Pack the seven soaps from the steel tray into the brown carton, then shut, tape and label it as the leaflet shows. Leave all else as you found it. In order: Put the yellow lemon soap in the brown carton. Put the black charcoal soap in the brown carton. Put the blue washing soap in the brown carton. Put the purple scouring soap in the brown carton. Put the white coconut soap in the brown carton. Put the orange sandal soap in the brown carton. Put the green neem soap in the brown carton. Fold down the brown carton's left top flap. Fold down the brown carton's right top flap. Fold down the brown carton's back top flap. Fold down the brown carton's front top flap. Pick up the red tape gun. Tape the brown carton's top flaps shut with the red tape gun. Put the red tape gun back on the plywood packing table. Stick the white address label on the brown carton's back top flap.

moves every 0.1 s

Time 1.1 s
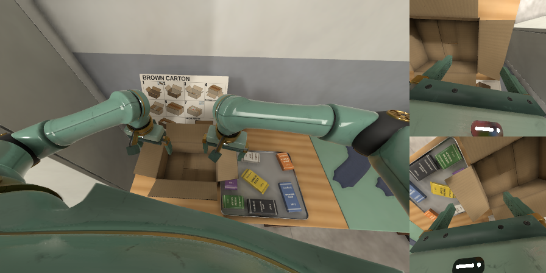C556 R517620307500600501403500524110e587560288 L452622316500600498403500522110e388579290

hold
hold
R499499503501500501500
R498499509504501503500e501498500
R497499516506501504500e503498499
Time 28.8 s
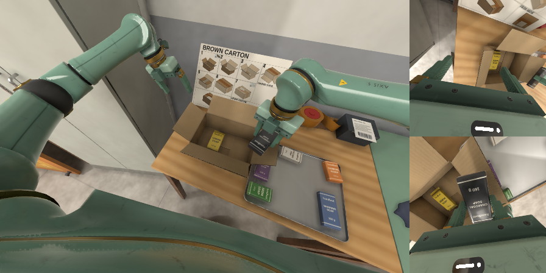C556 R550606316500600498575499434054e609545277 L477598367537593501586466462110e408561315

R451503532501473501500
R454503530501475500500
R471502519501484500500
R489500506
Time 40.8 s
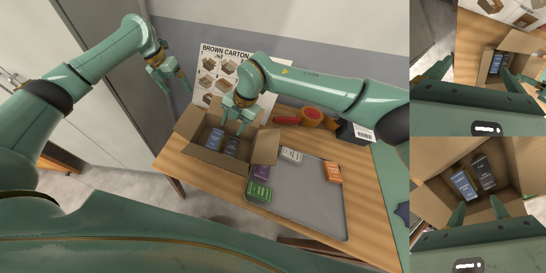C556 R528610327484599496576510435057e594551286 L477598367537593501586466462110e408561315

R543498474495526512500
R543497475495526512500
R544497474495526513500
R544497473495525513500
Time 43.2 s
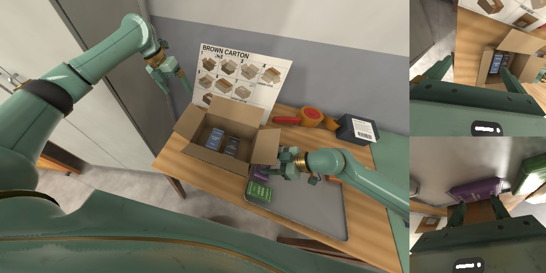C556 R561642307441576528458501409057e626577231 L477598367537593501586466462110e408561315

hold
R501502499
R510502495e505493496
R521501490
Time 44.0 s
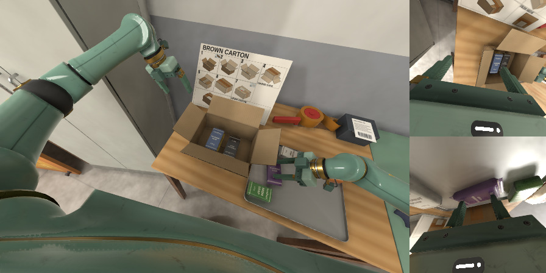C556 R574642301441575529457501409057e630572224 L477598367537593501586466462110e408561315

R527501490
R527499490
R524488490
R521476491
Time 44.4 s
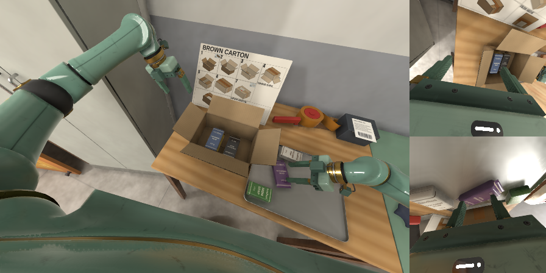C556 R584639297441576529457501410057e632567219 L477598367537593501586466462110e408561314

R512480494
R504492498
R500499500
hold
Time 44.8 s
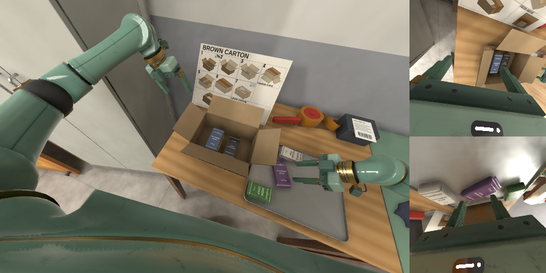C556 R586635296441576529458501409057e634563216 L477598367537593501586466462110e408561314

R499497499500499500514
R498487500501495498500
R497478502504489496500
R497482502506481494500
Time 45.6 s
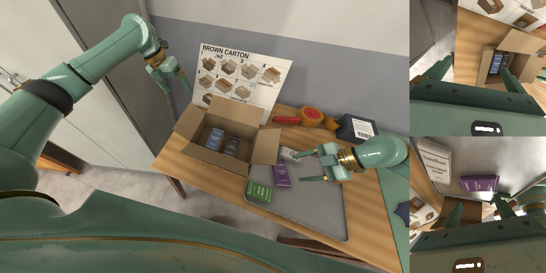C556 R585628297445583512510520403071e633562223 L477598367537593501586466462110e408561315

R497500502509471490500
R497500502509471490500
R498500503509471490500
R498500503509472490500
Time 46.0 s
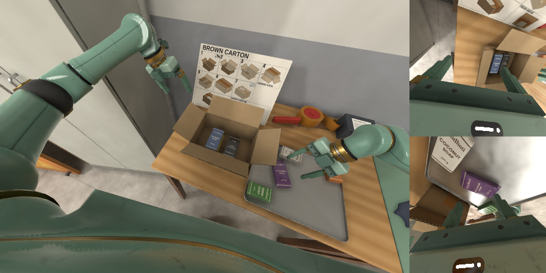C556 R584629299455589501553528420071e632563230 L477598367537593501586466462110e408561315

R498500504509472490500
R498499505509471491500
R498499505509471491500
R498500505509472490500
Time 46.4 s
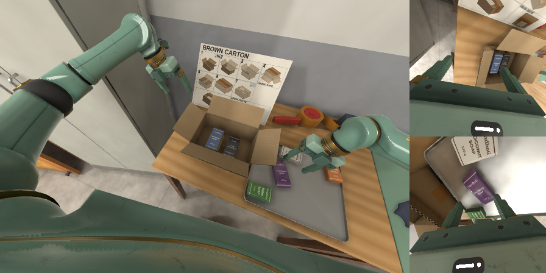C556 R583629301468595497584527453071e631563237 L477598367537593501586466462110e408561315

R498500505510472490500
R499499505509472491500
R499499504508474491500
R499500502506483494500
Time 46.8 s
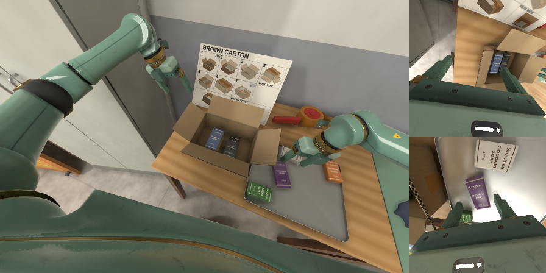C556 R583629303482598500598518492071e630561241 L477598367537593501586466462110e408561315

R499500500
hold
R500500500500500500500
hold
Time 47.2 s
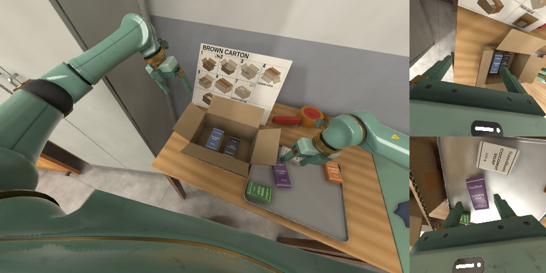C556 R583629303483598500598517495071e630561242 L477598367537593501586466462110e408561315

hold
R496513493
R493527487499499500500
R492534488
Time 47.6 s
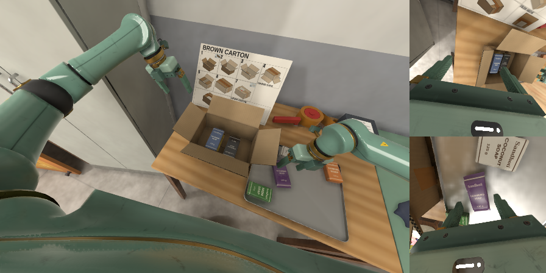C556 R581636300483598499598517495071e629563241 L477598367537593501586466462110e408561315

R494531493e495511502
R495525496
R497517498
R498509499
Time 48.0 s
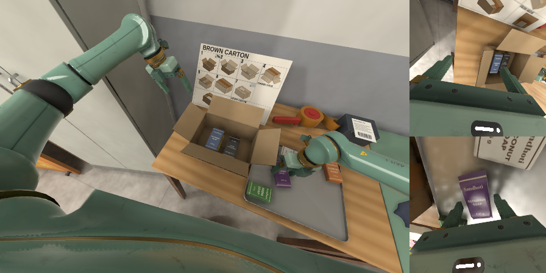C556 R579646299483598499598517495071e627568242 L477598367537593501586466462110e408561315

hold
hold
R500499500500500500470
hold
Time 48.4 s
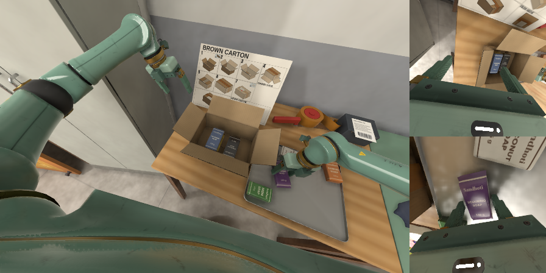C556 R579646299483598499598517495062e627568242 L477598367537593501586466462110e408561315

hold
hold
R501496499
R505481497
R509464495
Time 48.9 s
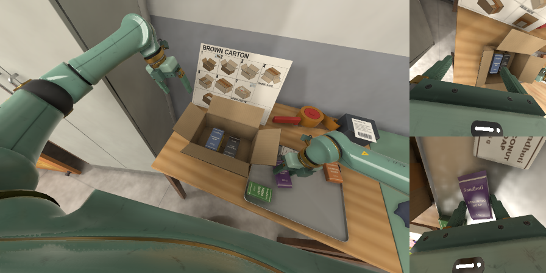C556 R580643299483598499598517495055e628566241 L477598367537593501586466462110e408561314

R512453493
R511450493
R505450498500502499500
R496450503499505498500
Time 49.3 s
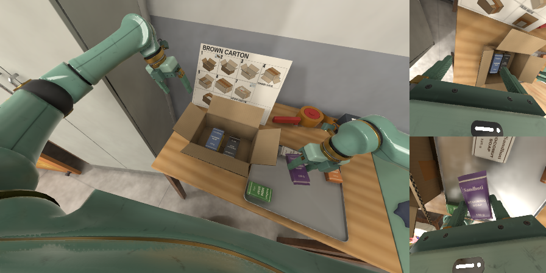C556 R584623297483599500598517494055e633557236 L477598367537593501586466462110e408561315

R486453508498506497500
R478458513499507496500
R469472518499507496500
R461485522499507497500
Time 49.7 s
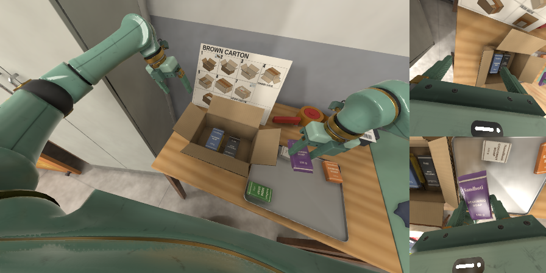C556 R576607302488599500598511484055e630552247 L477598367537593501586466462110e408561315

R457495525499507497500
R456500525500507497500
R457500526500506497500
R457499527500506497500
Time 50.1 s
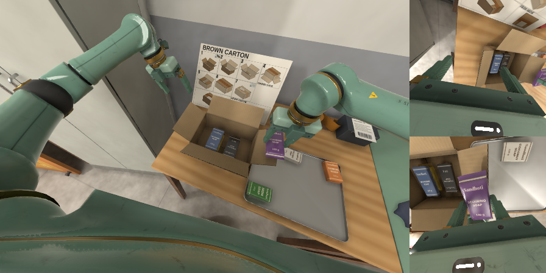C556 R558606313493600499596506474055e617554267 L477598367537593501586466462110e408561315

R456500528500506497500
R456501528500507497500
R456502528500507497500
R460502525500506497500
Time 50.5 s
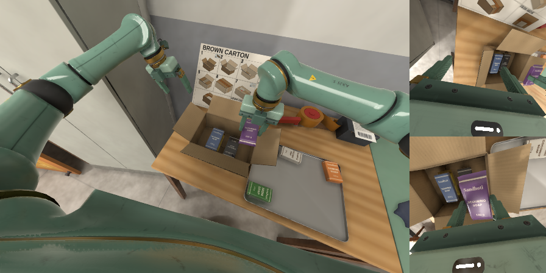C556 R539607325498600498594501465055e599554283 L477598367537593501586466462110e408561315

R475501516
R491499506501501500500
hold
hold
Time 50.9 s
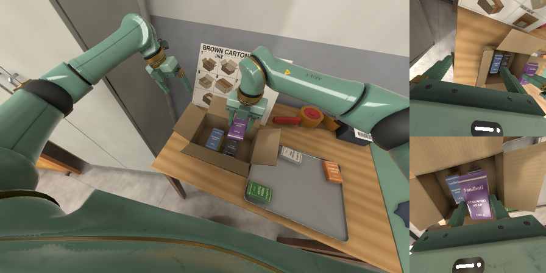C556 R533607329499600498593500462055e591553287 L477598367537593501586466462110e408561315

R500521498
R499541497
R500551497
R501549498
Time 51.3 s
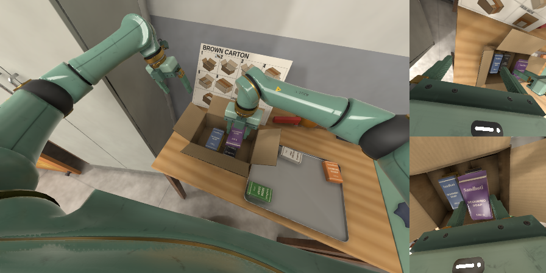C556 R533621328499600498593500462055e590561285 L477598367537593501586466462110e408561314

R500547499
R499542499
R500531499
R501521499501500500514
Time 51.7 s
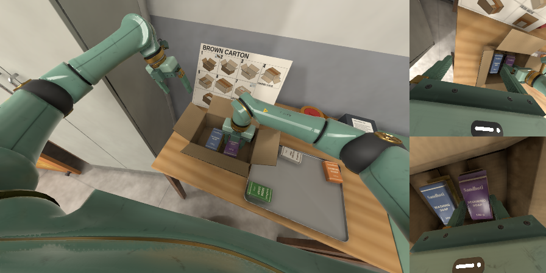C556 R533639328499600498593500462055e587571282 L477598367537593501586466462110e408561314

R501510500501500500510
hold
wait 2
R500500499
hold
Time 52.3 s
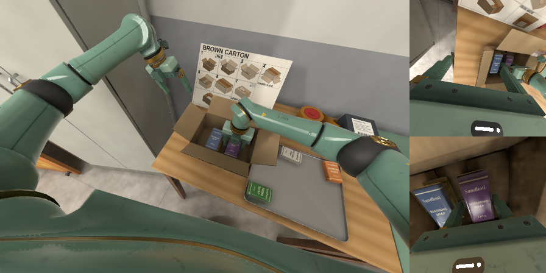C556 R533641328499600499593500462065e587573282 L477598367537593501586466462110e408561315

hold
hold
R500476500
R499453501
R499442500
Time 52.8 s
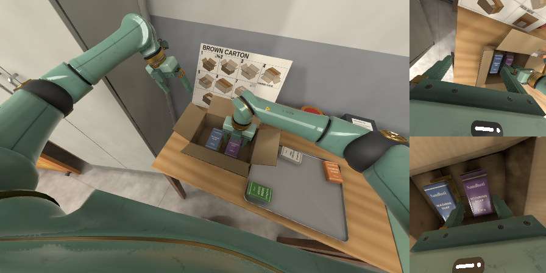C556 R533632328499600499593500462065e589568283 L477598367537593501586466462110e408561314

R500443499499501500507
R508449499499505500500
R519459498499510499500e516480498
R530473496500520500500
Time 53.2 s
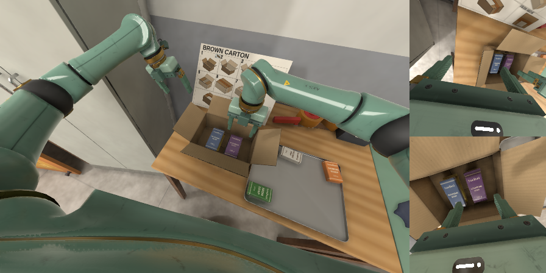C556 R536611328500600499590500456072e594556285 L477598367537593501586466462110e408561315

R538486494500529500500
R544494493499533500500
R547498492499533500500
R548499492500533500500
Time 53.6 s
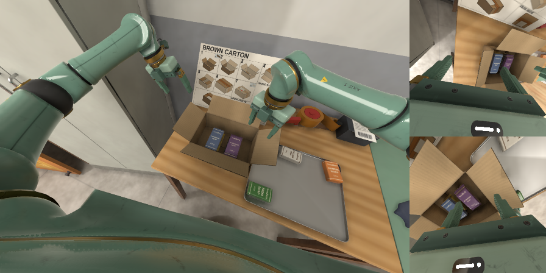C556 R554608325498600499562500421072e607557276 L477598367537593501586466462110e408561315

R548498492500534499500
R548499493499534499500
R546502493499533500500
R544505493500533500500
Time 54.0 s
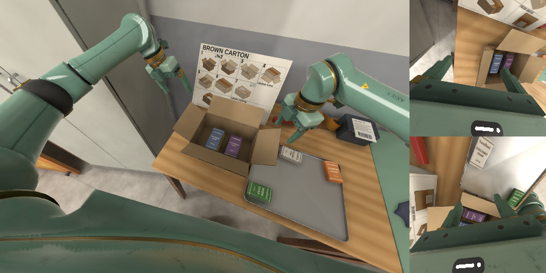C556 R574608322498600500516500401072e618558265 L477598367537593501586466462110e408561315

R541510492500532499500
R540521492500529499500
R538531493500526500500
R533539495500524500500
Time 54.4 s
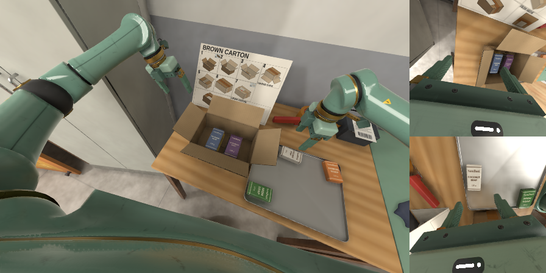C556 R589614319499600500477500403072e623563255 L477598367537593501586466462110e408561315

R526540496500522499500
R515526497500514499500
R506511498
R502501499
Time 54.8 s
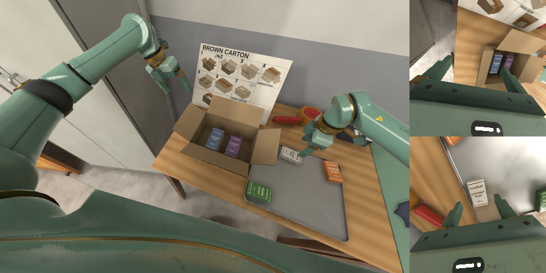C556 R598627317499600500453500412072e623569250 L477598367537593501586466462110e408561315

R500500499500500500500
hold
hold
R497515503
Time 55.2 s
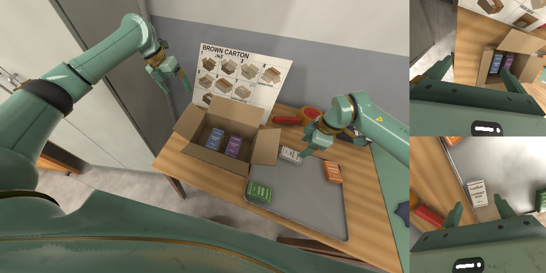C556 R598628318499600500453500412072e623569250 L477598367537593501586466462110e408561315

R494531506501499500500
R495538505
R497535503
R499526501
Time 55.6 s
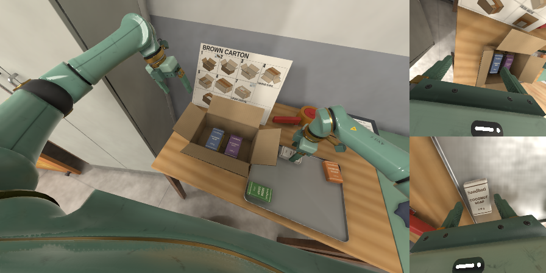C556 R596643319499600500453500411072e619576252 L477598367537593501586466462110e408561315

R500516500500500500464e497503501
R500507499
hold
hold
R500497499
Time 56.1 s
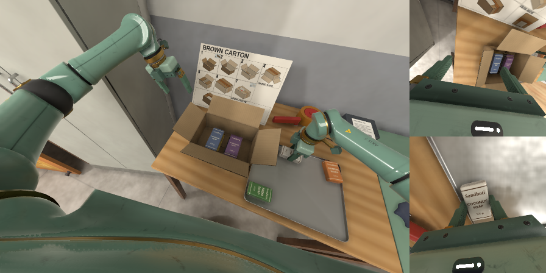C556 R596646319499600500454500411049e618576252 L477598367537593501586466462110e408561315

R502479498
R504458497
R506446496500496500500
R506443495500491500500
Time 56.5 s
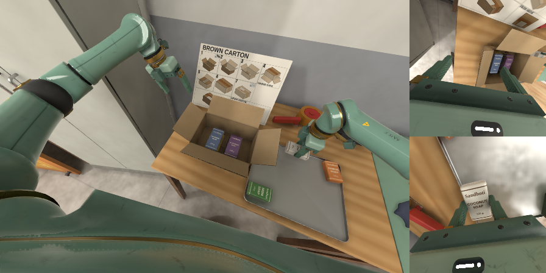C556 R598632318499600501455500411049e623570251 L477598367537593501586466462110e408561315

R505442495500482500500
R500443497500473500500
R486453500499468500500
R470466503499467500500
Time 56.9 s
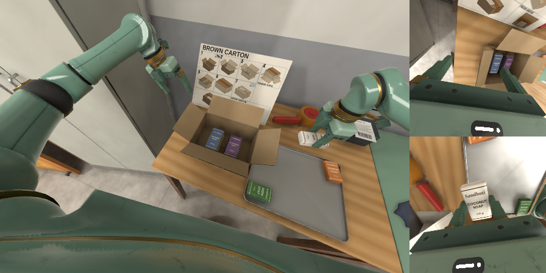C556 R597610317499600501488501401049e627557252 L477598367537593501586466462110e408561315

R456482504500469500500
R447494504500473500500
R444499504500474500500
R444500505500475500500
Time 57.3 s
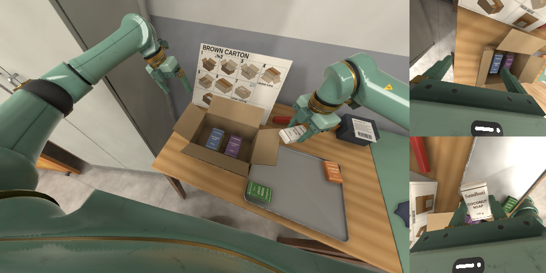C556 R577606320499600500530500405049e620555263 L477598367537593501586466462110e408561315

R443500504500475501500
R443499502500475501500
R444499503500474500500
R444500505500475500500
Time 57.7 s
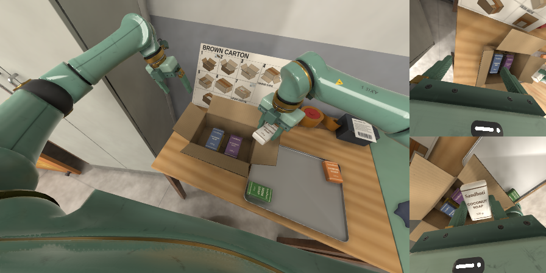C556 R553606322500600499563499423049e608555276 L477598367537593501586466462110e408561315

R445501505500475501500
R444501503501475501500
R443500503501475501500
R446499505501476500500
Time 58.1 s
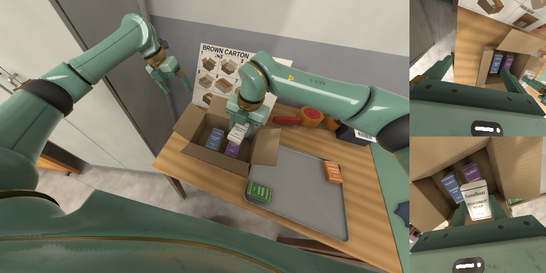C556 R529607324500600499587500451049e591553287 L477598367537593501586466462110e408561315

R466499503500485500500
R488499501
hold
hold
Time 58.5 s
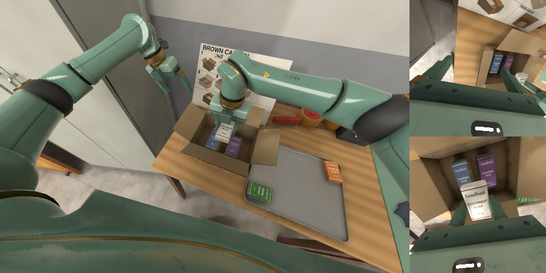C556 R520607325500600499593500463049e583552290 L477598367537593501586466462110e408561315

hold
hold
R499522500
R499545500
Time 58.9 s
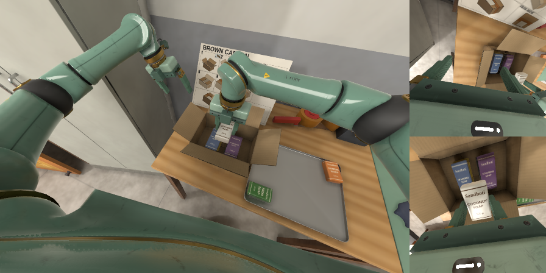C556 R520610325500600499593500462049e583554290 L477598367537593501586466462110e408561315

R499555499e495537492
R500550499
R500538498
R500524498501500500514
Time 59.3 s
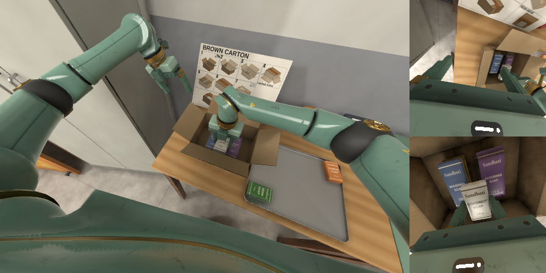C556 R520631325500600498593499462049e580567287 L477598367537593501586466462110e408561314

R500512498501500500512
R500504499
hold
hold
hold
